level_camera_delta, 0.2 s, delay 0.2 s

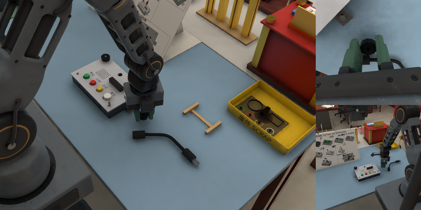R -8 751 629, 1 100 0, 97 -1 24, 26. Base. Camera 787, 3 75 66, 100 -4 0

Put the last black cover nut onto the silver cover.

R485446504500465500474 B500500500
